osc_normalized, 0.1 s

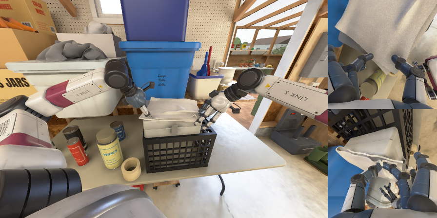R 603 200 1155, 6 65 -75, -86 -35 -37, 0, tips 0 -9 145, 23 78 145, 0 7 148, -23 77 145. L 447 416 1159, 55 7 -83, -39 -86 -33, 42, tips 0 31 145, 23 -102 129, 0 -29 147, -23 -99 132. Head 38 28. Camera 125 56 1420, 69 55 -47, 62 -79 0

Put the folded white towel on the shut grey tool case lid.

[-0.016, 0.015, 0.003, 0.000, 0.000, 0.000, 1.00, 0.000, 0.000, 0.000, 0.000, 0.000, 0.000, 0.000, 0.000, 0.000, 0.000, 0.000, 0.000, 0.000, 0.000, 0.000, 0.000, 0.000, 0.000, 0.32, 0.000, 0.000, 0.000, 0.000, 0.000, 0.000, 0.000, 0.000, 0.000, 0.000, 0.000, 0.000, 0.000, 0.000]
